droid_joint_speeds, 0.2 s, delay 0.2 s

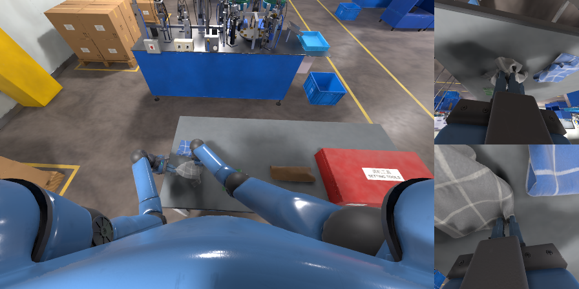R joints -38 32 45 0 -76 -50, 494 105 814, 1 0 -100, 100 -4 1, 15. L joints 25 2 94 30 -104 67, 427 259 876, 6 -50 -86, 100 -3 9, 9. Torso joints 771. Base. Head 0 58. Camera 98 0 1682, 53 0 -85, 0 -100 0

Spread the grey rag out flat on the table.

[0.01, 0.02, -0.03, 0.01, 0.00, -0.01, 0.88, 0.00, 0.00, 0.00, 0.00, 0.00, 0.00, 0.92, 0.000, 0.000, 0.000, 0.00, 0.00, 0.00]
